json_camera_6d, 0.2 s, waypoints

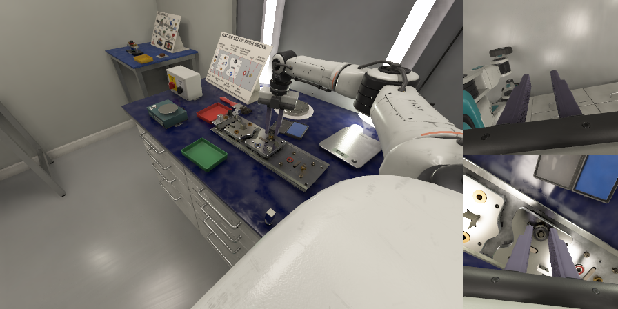R 161 -95 765, 0 73 68, 91 28 -29, 27. L -365 252 180, 0 73 69, -66 -51 54, 35. Base. Head -43 43. Camera 512, 0 -73 -68
{"right": {"position": [0.161, -0.095, 0.765], "rotation": [0.406, -0.622, 0.670, 0.914, 0.280, -0.294], "gripper": 0.027}, "left": {"position": [-0.365, 0.252, 0.180], "rotation": [-0.748, 0.455, -0.484, -0.664, -0.513, 0.544], "gripper": 0.035}, "base": [0.000, 0.000, 0.000], "head": [-0.751, 0.751]}

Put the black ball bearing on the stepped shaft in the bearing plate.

{"right": {"position": [0.161, -0.094, 0.764], "rotation": [0.406, -0.622, 0.670, 0.914, 0.280, -0.294], "gripper": 0.022}, "left": {"position": [-0.366, 0.252, 0.180], "rotation": [-0.748, 0.455, -0.484, -0.664, -0.513, 0.544], "gripper": 0.035}, "base": [0.000, 0.000, 0.000], "head": [-0.753, 0.750]}
